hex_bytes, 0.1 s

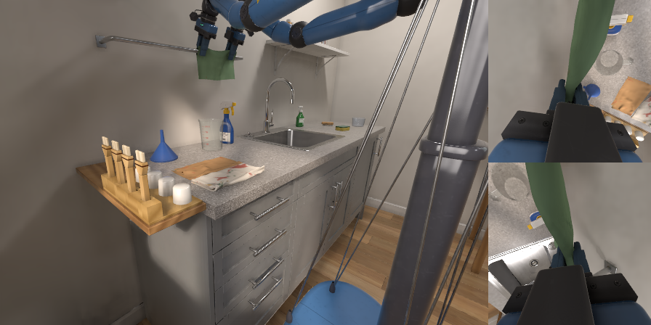R -80 -160 1280, -33 90 29, -67 -43 60, 18. L -199 -161 1147, -33 90 29, 67 44 -60, 19. Base. Camera 1199, 0 31 95, 100 -1 0

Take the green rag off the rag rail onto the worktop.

7FF8007E7800800800D4B8007FA7E8800800800D2D800800800
